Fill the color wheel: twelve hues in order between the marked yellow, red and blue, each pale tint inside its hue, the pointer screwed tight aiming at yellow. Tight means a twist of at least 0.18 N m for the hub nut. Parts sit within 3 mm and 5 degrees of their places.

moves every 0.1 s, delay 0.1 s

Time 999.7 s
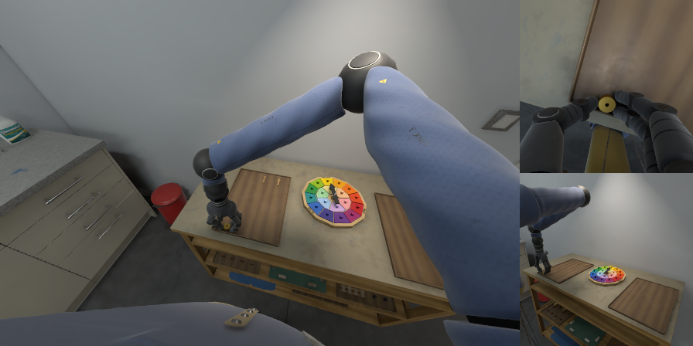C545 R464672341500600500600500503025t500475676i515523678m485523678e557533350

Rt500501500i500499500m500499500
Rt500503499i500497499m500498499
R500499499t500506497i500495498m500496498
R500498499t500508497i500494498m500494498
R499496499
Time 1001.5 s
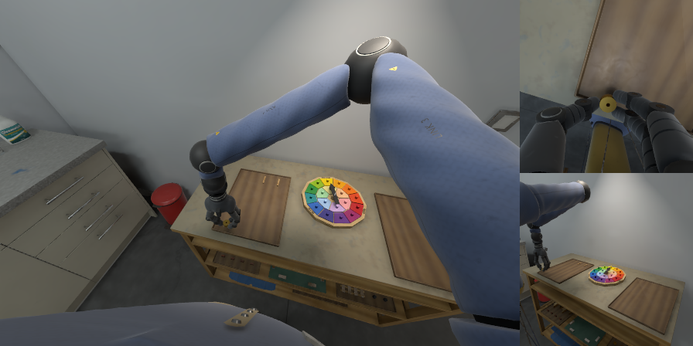C545 R464664341500600500600500503019t500478677i515520678m485520678e558527349

R502490500
R505486501
R511483502
R517481504
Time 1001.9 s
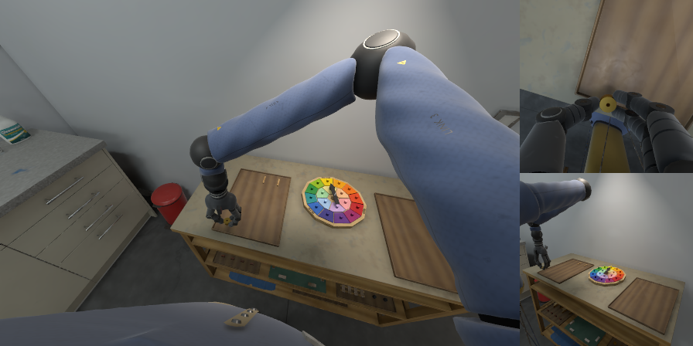C545 R467659342500600500600500503019t500478677i515520678m485520678e562523348

R523480505
R528480507
R532483509
R535487509
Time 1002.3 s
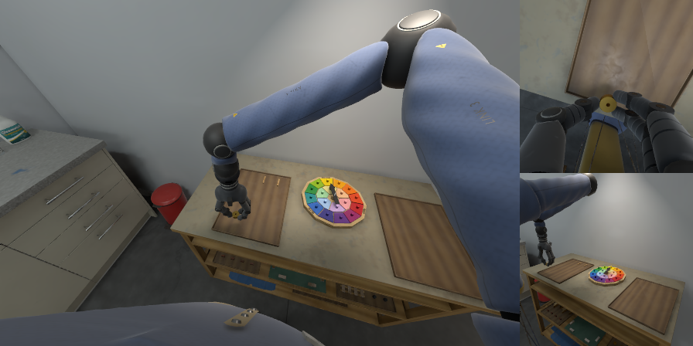C545 R476652344500600500600500503019t500478677i515520678m485520678e571518346

R537490511500501499500
R539492512e537491489
R540494512e539492488
R541496512e539495487
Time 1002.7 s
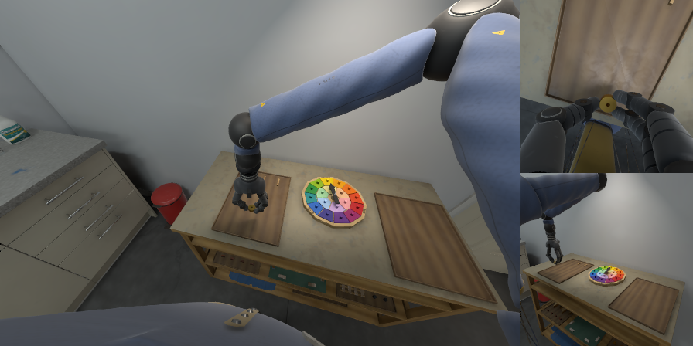C545 R493647350500600500600500502019t500478677i515520678m485520678e587513342

R543498513500501500500e539497487
R544500514e540499486
R545499514e538499485
R544499513e536499484
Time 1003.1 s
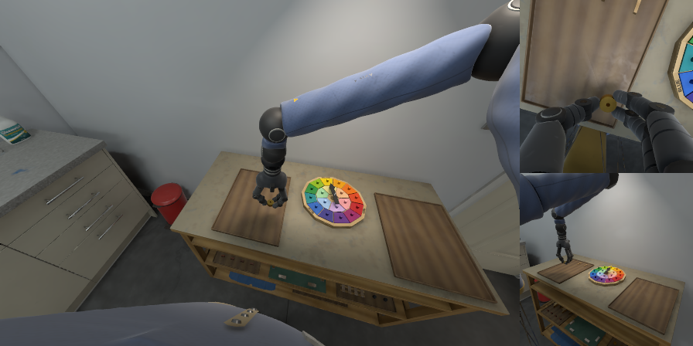C545 R513648356500600500600500501019t500478677i515520678m485520678e604511336

R543498512500501499500e534498483
R543499512e533499483
R544499513e532500482
R545499514e532500482
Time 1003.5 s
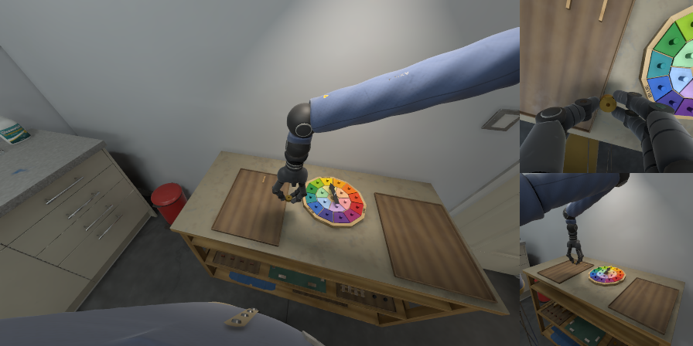C545 R532647361500600500600500501019t500478677i515520678m485520678e619510328

R545499513e530501481
R545498512500501499500e529500480
R544498512e527500480
R545497513e526499481
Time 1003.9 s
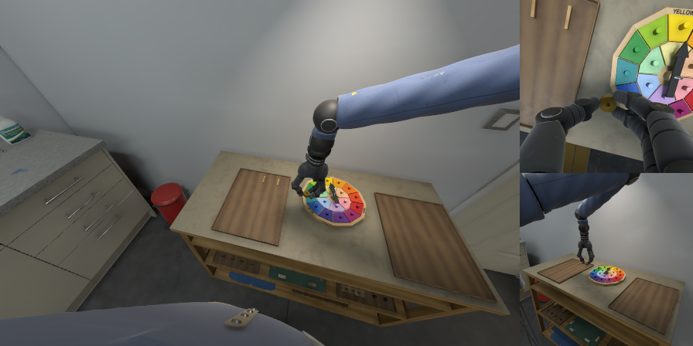C545 R552647367500600500600500500019t500478677i515520678m485520678e632509320

R544497514e524500482
R543498514500501499500e522501483
R543499513e520502484
R541499514e518503485
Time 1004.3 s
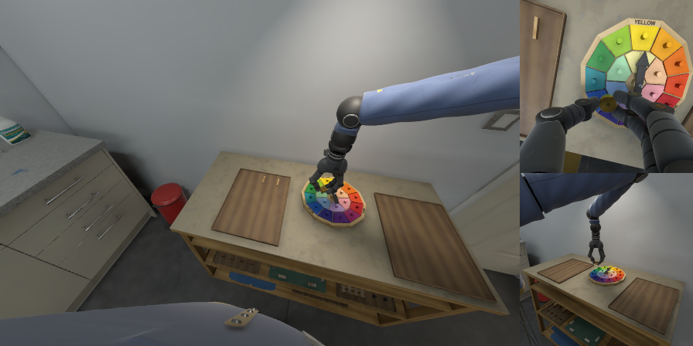C545 R575647374500600500600500499019t500478677i515520678m485520678e645509310

R536503512e514505489
R530506509e511506492
R518508505e507507497
R507511501e504509500
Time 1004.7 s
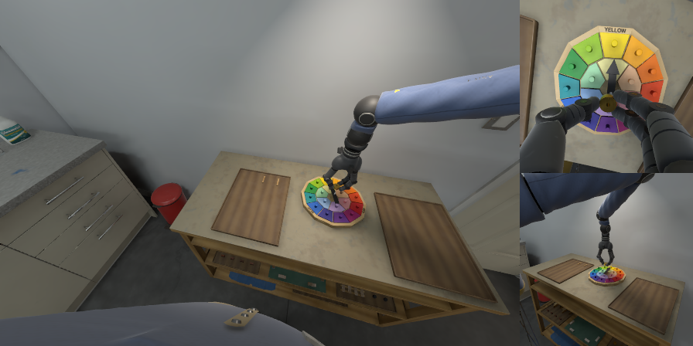C545 R588650379500600499600500499019t500478677i515520678m485520678e649511306

R500508499501501500500e502508502
R499504499
hold
R499500499
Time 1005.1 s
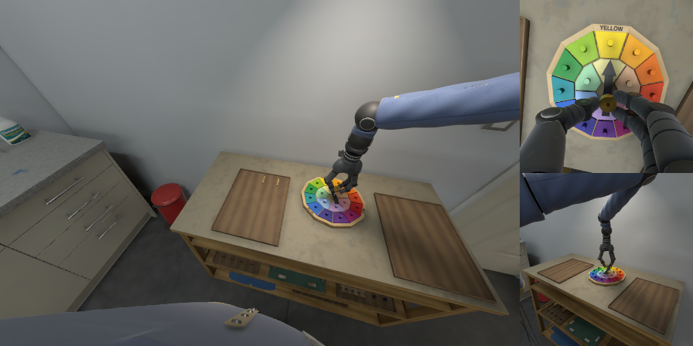C545 R588653379500600500600500498019t500478677i515520678m485520678e650513306

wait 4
R498498499
R497497500
hold
hold
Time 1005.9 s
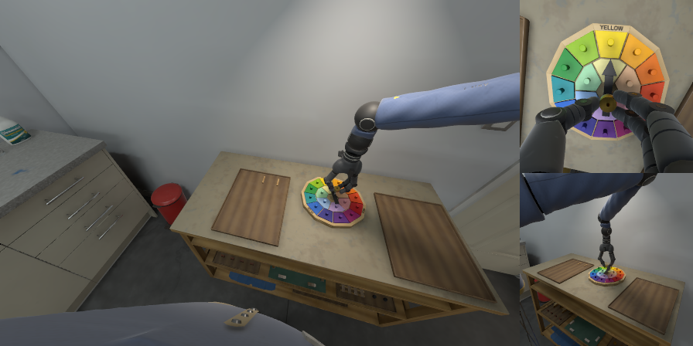C545 R588653379500600500600500498019t500478677i515520678m485520678e650513307

hold
R500501498
R500504497
R499504497
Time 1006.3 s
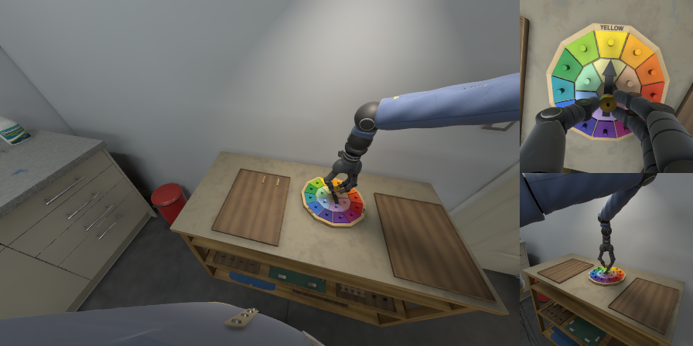C545 R588654378500600500600500498019t500478677i515520678m485520678e650514307

R499502498
R499501499
hold
hold
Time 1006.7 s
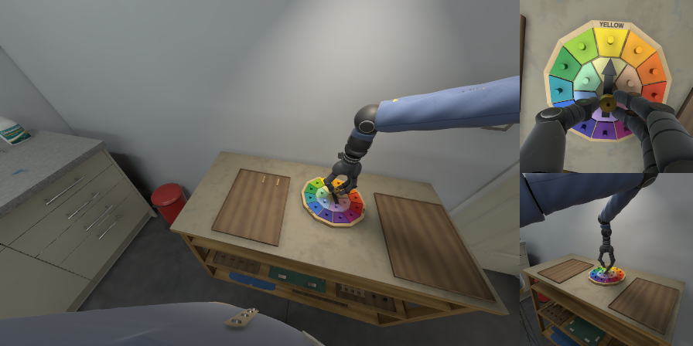C545 R588655378500600500600500498019t500478677i515520678m485520678e650515307

R499499499
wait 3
R498499500i500493497m500495499
hold
R498500500
R498500499
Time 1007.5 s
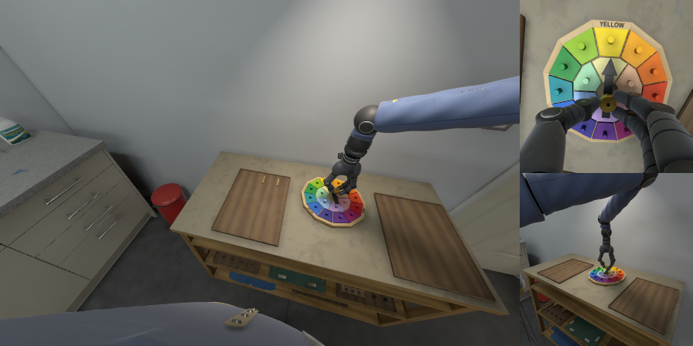C545 R588656378500600500600500498019t500478677i515520678m485520678e650515307

R498500499
R498500499
R499501499
R499501500
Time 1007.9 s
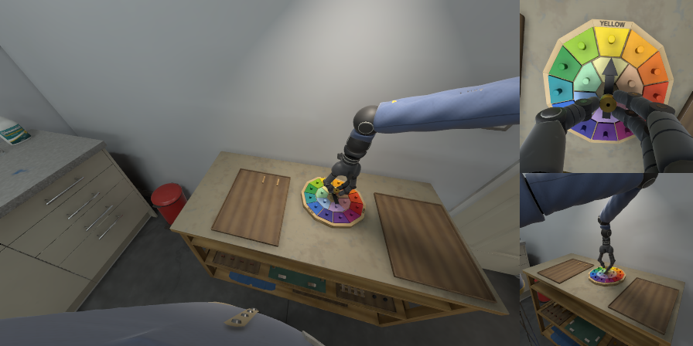C545 R588656378500600500600500498019t500478677i515520678m485520678e650515307

R499501500
R499501499
R499501499
R499501500
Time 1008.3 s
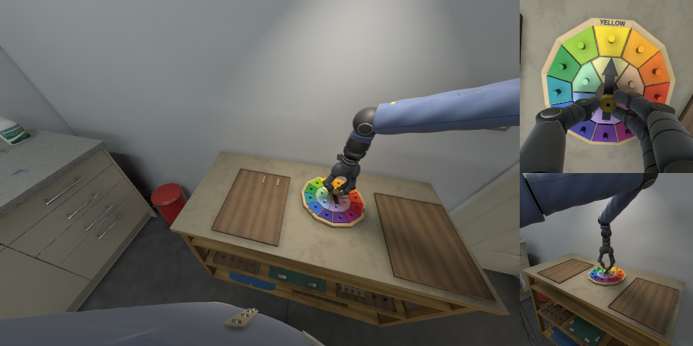C545 R588658378500600500600500498019t500478677i515520678m485520678e650516307

R499501500
R499501500
R499501499
R498501499
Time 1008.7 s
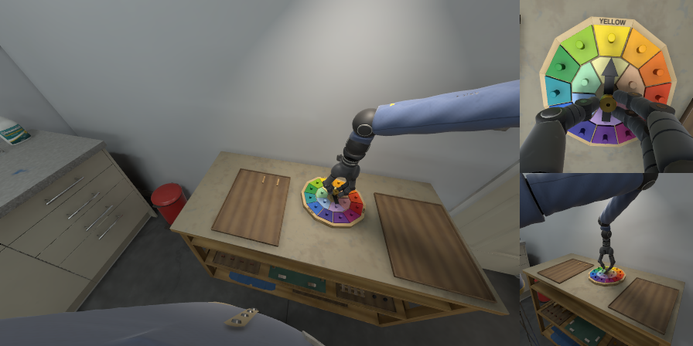C545 R588659378500600500600500498019t500478677i515520678m485520678e650517308

R498500499
R499498499
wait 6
R499499499
R499500499
hold
hold
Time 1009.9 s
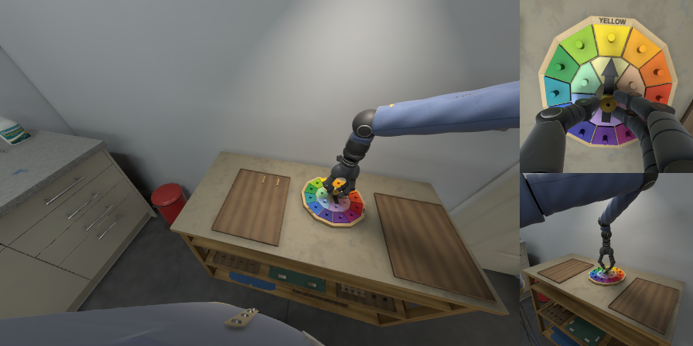C545 R588659378500600500600500498019t500478676i515520678m485520678e650517308

hold
hold
hold
hold
hold
Rt500507497i500494498m500495498
Ri500495499
Rt500506498
hold
Rm500496499
Rt500506498
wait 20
R498500499500503500500
R498500499500509500500
R499500499500514500500
R499500499500516500500
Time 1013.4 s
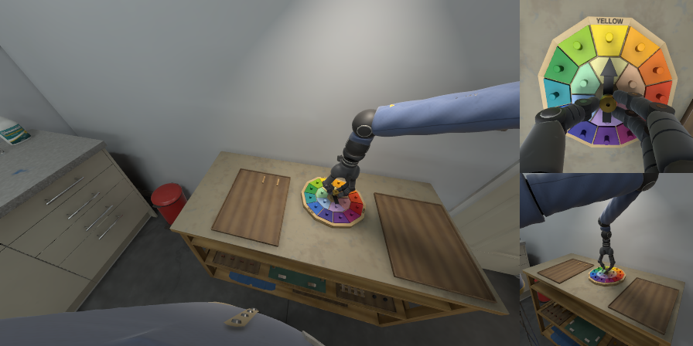C545 R588659378500600500599500489019t500478676i515520678m485520678e651519308

R498500499500516500500
R498500499500515500500
R498500499500515500500
R498500499500516500500
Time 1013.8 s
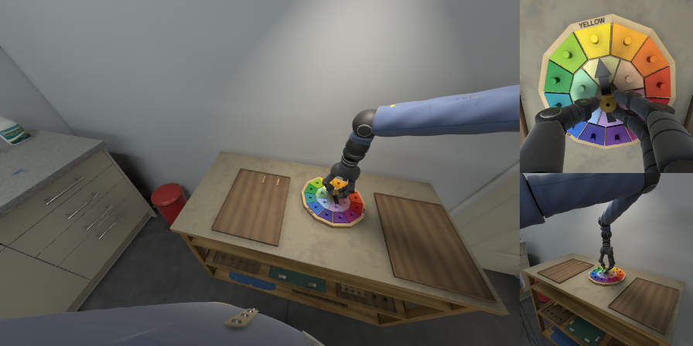C545 R588659378500600500594500467019t500478676i515520678m485520678e652521307

R499499499500516500500
R499499499500515500500
R499500498500515500500
R498500498500516500500
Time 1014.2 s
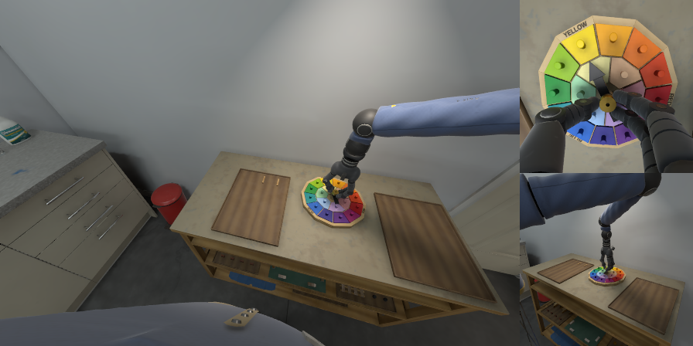C545 R588659378500600500585500448019t500478677i515520678m485520678e653523307

R498499499499516500500
R498499499499515500500
R498500498500515500500
R499500499500515500500
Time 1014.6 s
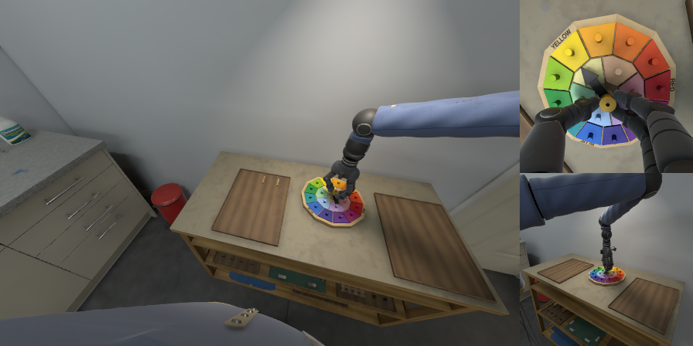C545 R588659378500600500571500430019t500478677i515520678m485519678e654525307

R499500499500515500500
R499500499500516500500
R499500499500512500500
hold
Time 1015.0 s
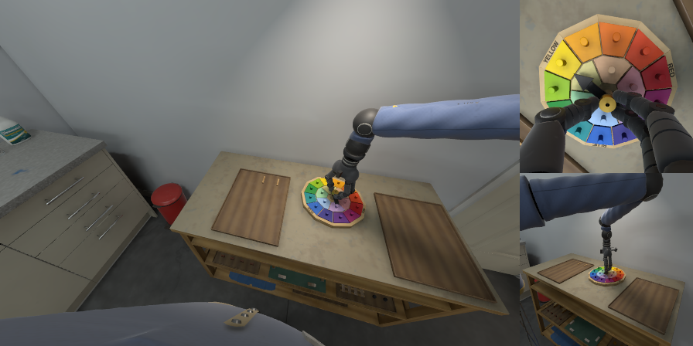C545 R588659379500600500553500415019t500478677i515520678m485519678e655528306

hold
R498499499500503499500
R499499499500516500500
R499500499500530500500
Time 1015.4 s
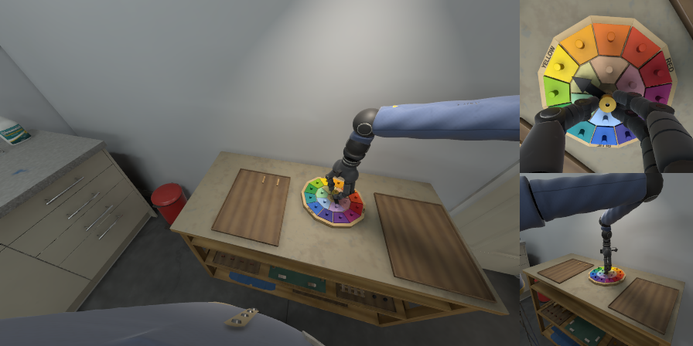C545 R588659379500600500547500412019t500477677i515520678m485519678e655528306

R499500499500537500500
R499500499500538500500
R499500498500537500500
R499500498500537500500
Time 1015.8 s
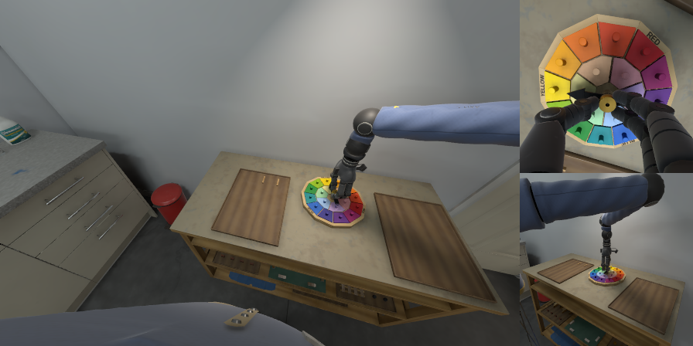C545 R588659379500600500499500400019t500477677i515520678m485519678e657533305

R500500499500538500500
R500500499499538500500
R499500498499538500500
R499500498500538500500
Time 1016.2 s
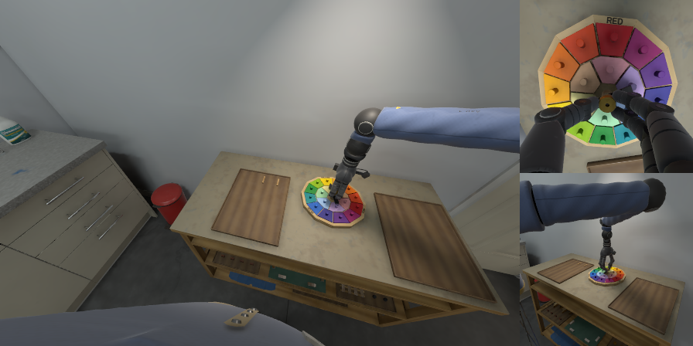C545 R589659379499600500445500416019t500477677i515519678m485519678e659539304

R499500498500537499500
R499500498500537500500
R499500499500538500500
R499500498500538500500
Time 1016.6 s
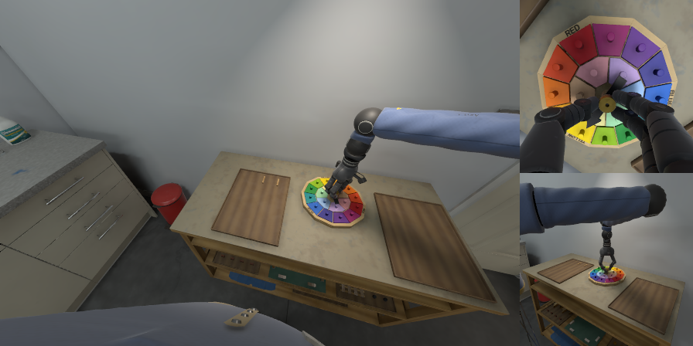C545 R589660379500600500409500459019t500477677i515519678m485519678e660544303

R499500498500538500500
R499500499499537500500
R499499499499537500500i500498500
R499500499500538499500
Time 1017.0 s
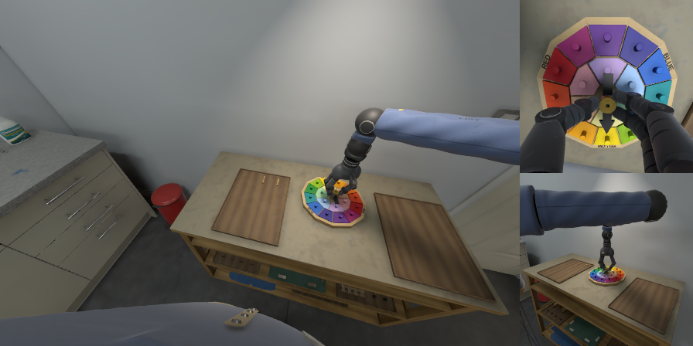C545 R589660378499600500401499514019t500478677i515519678m485520678e661548303

R498500499500538499500
R498500499500538500500
R499500499500537500500
R499500498500537500500
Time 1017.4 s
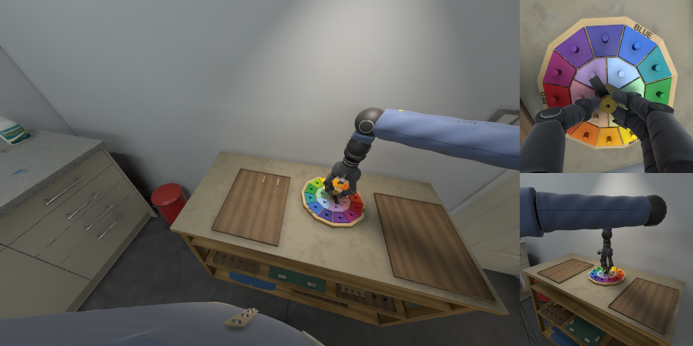C545 R589660378499600500429499571019t500478676i515520678m485521678e662554302

R498500498500538499500i500496498
R498500499500538499500
R498500499500538500500
R499500499500538500500
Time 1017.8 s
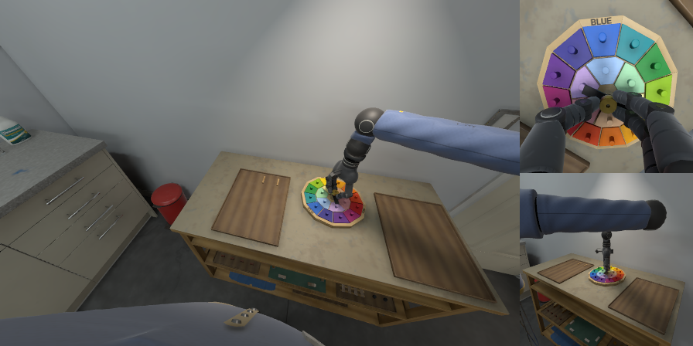C545 R589660378500600500478500598019t500479676i515520678m485521678e662558302

R499500499500535500500
R499500499500521500500
R499500499500507500500
hold
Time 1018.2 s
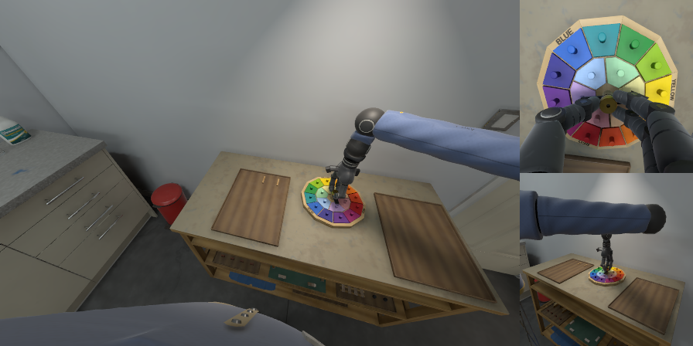C545 R589660378500600501518499598019t500479676i515520678m485521678e662560301

hold
R499499499500500500500t500502499i500498499m500497499
Rt500499500i500499500m500499500
Rt500498500i500501500m500501500
Rt500497500i500503500m500503500
Rt500497500i500504500m500504500
hold
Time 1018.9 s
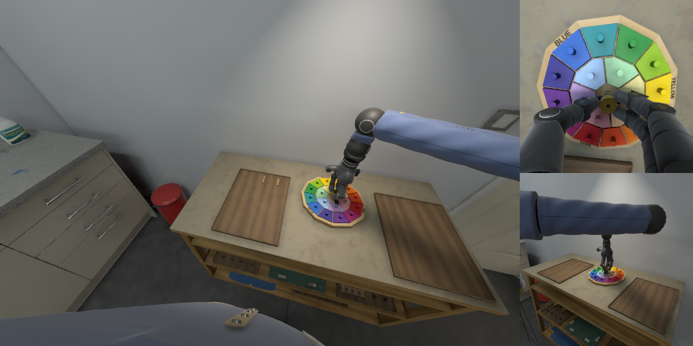C545 R589660378500600501519500598023t500476676i515522678m485523678e662560301

hold
hold
hold
hold
Rt500499500
hold
Ri500501500
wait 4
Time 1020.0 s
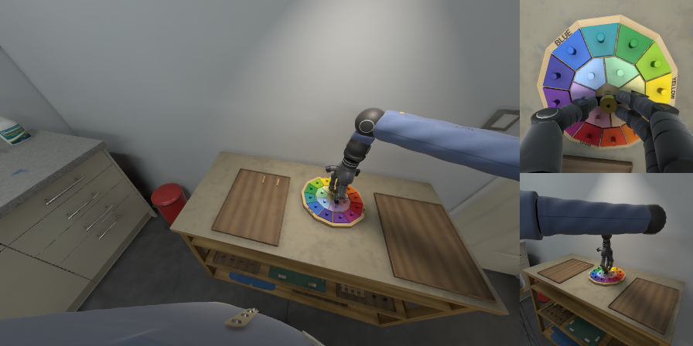C545 R589660378500600501519500598029t500473676i515525678m485525678e662560301

R499498500500493500500
R499498500500481500500
R499499501500472500500
R498499501500469500500
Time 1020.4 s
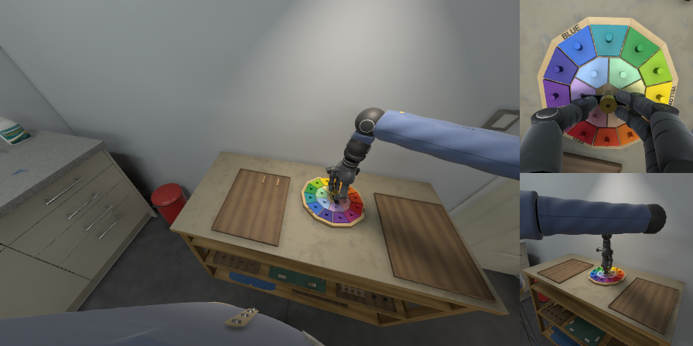C545 R589660378499600500500500600029t500473676i515525678m485525678e662560301

R498498500500470500500
R499498500501470500500
R499499499501470500500
R499499499500470499500
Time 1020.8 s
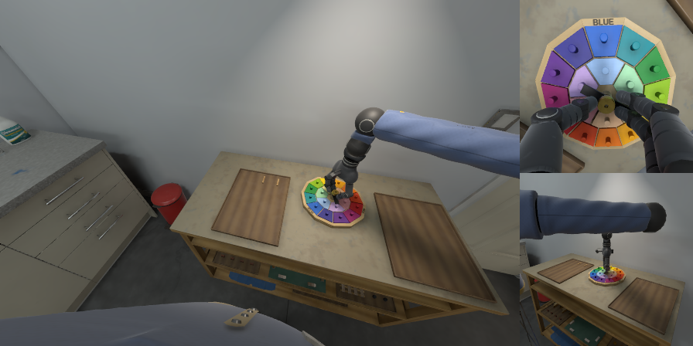C545 R589660378499600501455499589029t500473676i515525678m485526678e662558302

R499499499500469499500
R499499500500469500500
R499498500500470500500
R499498500500470500500
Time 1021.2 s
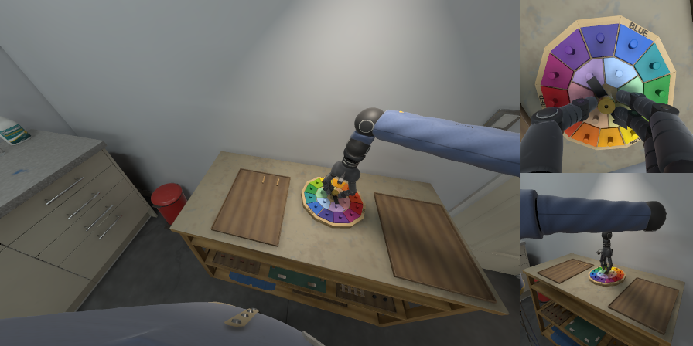C545 R589660378499600500416499555029t500473676i515525678m485526678e662557302

R498498500500470500500
R498498500500470500500
R499499499500470500500
R499499499500469500500
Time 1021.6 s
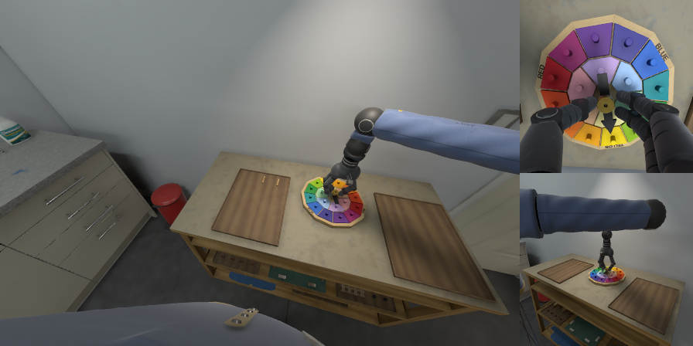C545 R588660378499600500401499512030t500473676i515525678m485526678e662555302

R499499499500469499500
R499498500500470499500
R498498500500470500500
R498499499500470500500
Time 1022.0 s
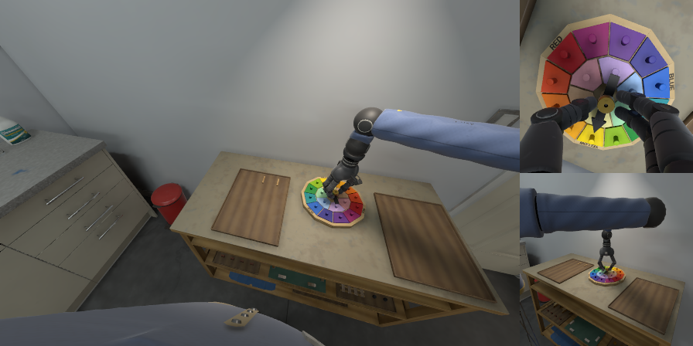C545 R588660378500600499404499471030t500473676i515525678m485526678e661554303

R499499499500470500500
R499498499500470500500
R498498500500469500500
R498499500500469500500
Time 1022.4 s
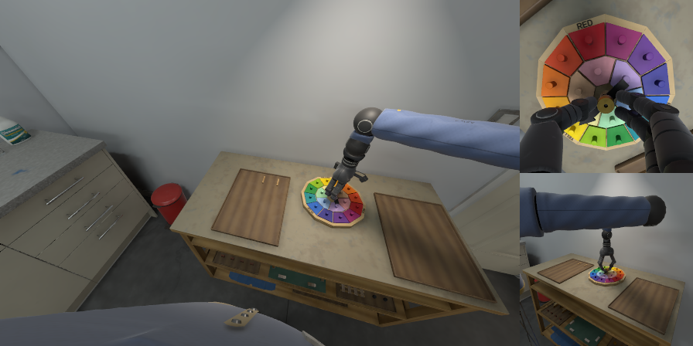C545 R588660378500600499427499431030t500473676i515525678m485526678e661552303

R499499499500470500500
R499499499500470500500
R499498499500470500500
R499498499501477500500
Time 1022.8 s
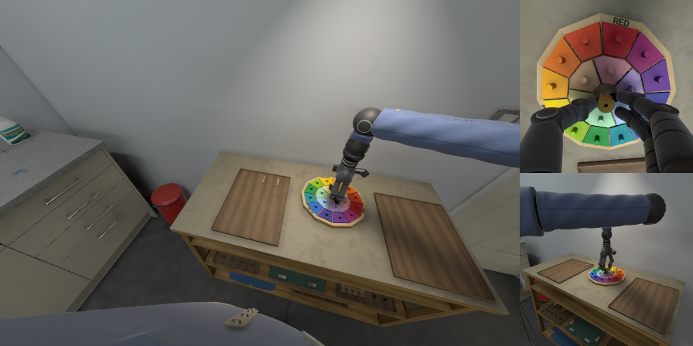C545 R588660378500600499466499406030t500473676i515525678m485526678e661551304

R499498499501489500500
R499499499500497500500
hold
hold
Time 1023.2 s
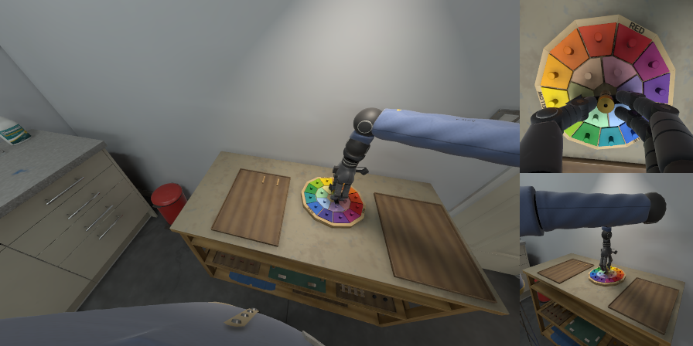C545 R589660378500600499481499402030t500473676i515525678m485526678e661550303

R498498499
hold
hold
Rt500501500
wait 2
Rt500501500i500496500m500494499
Rt500499500m500494500
Rt500499500i500496500m500494500
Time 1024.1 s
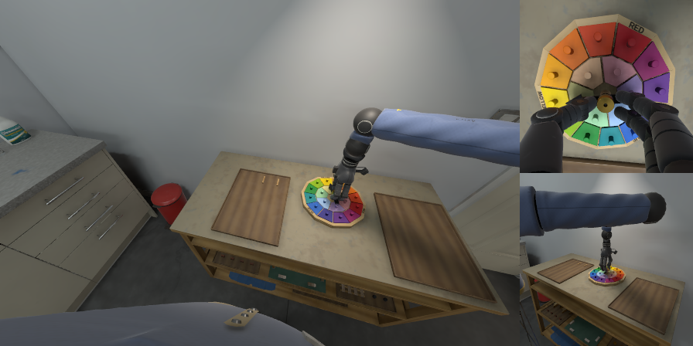C545 R588660378500600499481499402028t500473677i515524678m485523678e661550303

Rt500500499i500496500m500495500
Rt500501500i500496500m500494500
Rt500501500i500496500m500494500
Rt500499500i500496500m500494500
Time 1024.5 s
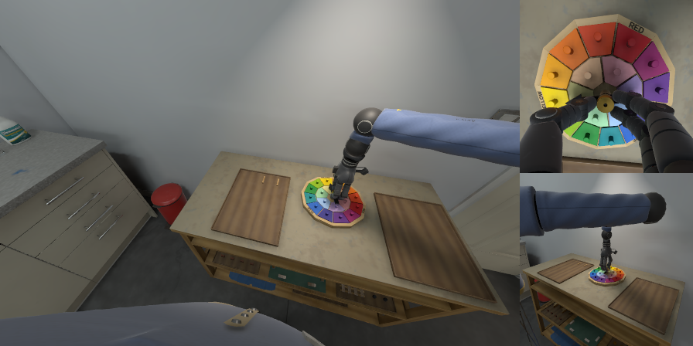C545 R588660378500600499481499402023t500472676i515519678m485517678e661550303

Ri500495500m500500499
Rt500503499i500499499m500497498
Rt500507499i500497499m500495498
Rt500506499
Rt500504499i500498499m500496499
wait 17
R499499500500507500500
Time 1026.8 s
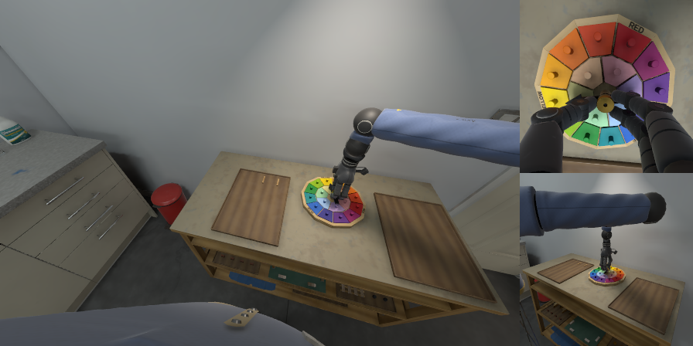C545 R588660378500600499481499402021t500473676i515518678m485516678e661550303

R499499500500519500500
R499498500500528500500
R499499499500531500500i500497499m500495498
R498499499500531499500t500504499m500494498
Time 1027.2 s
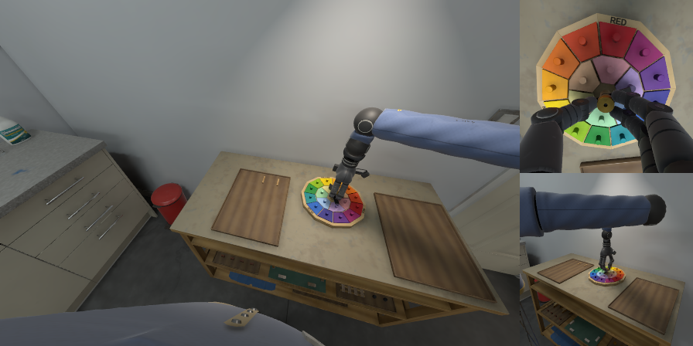C545 R588660378499600499447499415020t500474676i515517678m485516679e661552303

R498498500500530499500t500505499i500497499
R499499500500530500500m500494498
R499499499500531500500
R499499499500531500500
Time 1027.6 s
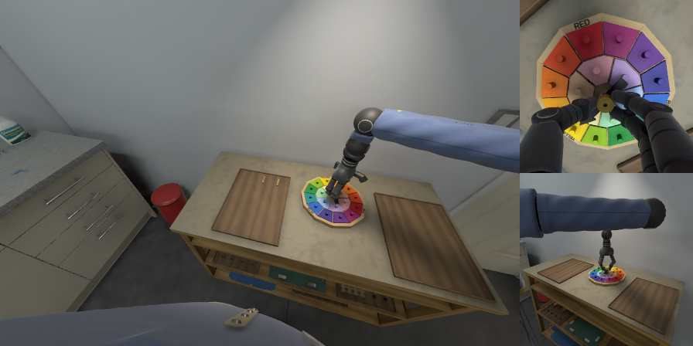C545 R588660378499600499418499443020t500474676i515517678m485516678e661555303

R499499499500530500500
R499498499500530500500
R499499500500530500500
R499499499500524499500
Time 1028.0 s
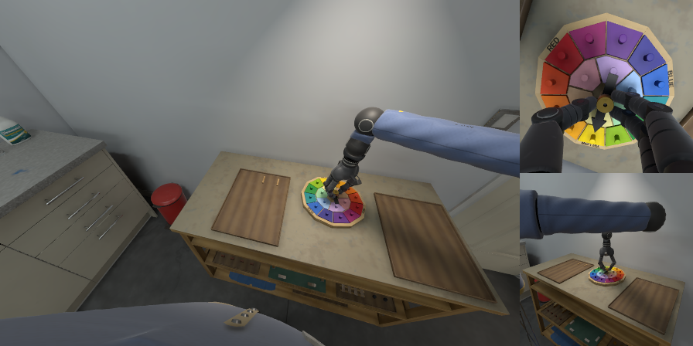C545 R588660378499600500401499486020t500474677i515517678m485516678e662558302

hold
R499499499500502500500
hold
R499498499500500500500
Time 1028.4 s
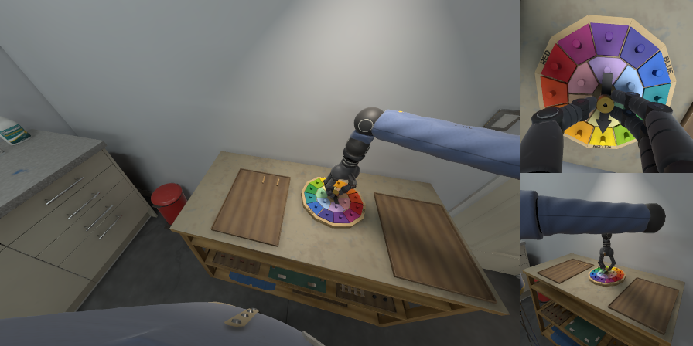C545 R588660378499600500400499502020t500474677i515517678m485516678e662559302

hold
hold
Rt500502499i500499500m500497499e500498500
Rt500501500i500500501m500499500
Rt500498500i500502500m500501500
